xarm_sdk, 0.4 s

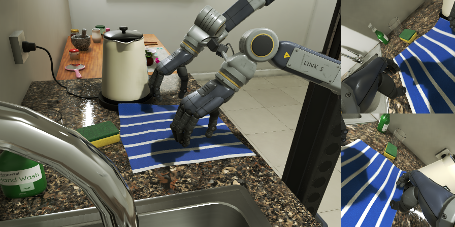R 552 72 63, -1 0 -100, 100 2 -1, 51, tips 15 14 124, 21 79 125, 4 80 125, -12 80 122, -28 82 109. L 546 292 64, -1 0 -100, -100 -2 1, 51, tips 15 -14 124, 21 -80 125, 4 -80 125, -12 -80 122, -28 -82 109. Camera 745 806 413, -23 -85 -48, -97 24 3
right.set_servo_cartesian([551.5, 72.0, 63.2, -179.4, -0.1, 91.4])
right.set_gripper_position(451)
right.move_thumb(15.0, 13.7, 124.0)
right.move_index(21.0, 79.5, 125.1)
right.move_middle(4.0, 79.8, 124.8)
right.move_ring(-12.4, 80.4, 121.7)
right.move_little(-27.6, 82.2, 108.7)
left.set_servo_cartesian([546.1, 291.8, 63.8, 179.5, 0.1, -88.6])
left.set_gripper_position(450)
left.move_thumb(15.2, -14.0, 124.0)
left.move_index(20.9, -79.6, 125.1)
left.move_middle(4.1, -80.1, 124.9)
left.move_ring(-12.4, -80.3, 121.6)
left.move_little(-27.6, -82.2, 108.7)

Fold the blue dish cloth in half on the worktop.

right.set_servo_cartesian([558.2, 71.0, 42.7, -179.4, -0.1, 91.4])
right.set_gripper_position(452)
right.move_thumb(15.1, 13.4, 124.0)
right.move_index(20.9, 79.7, 125.1)
right.move_ring(-12.5, 80.7, 121.7)
left.set_servo_cartesian([553.4, 291.1, 43.0, 179.5, 0.1, -88.6])
left.set_gripper_position(453)
left.move_thumb(15.3, -13.7, 124.0)
left.move_index(20.9, -80.0, 124.9)
left.move_middle(4.1, -80.2, 124.8)
left.move_ring(-12.4, -79.9, 121.6)
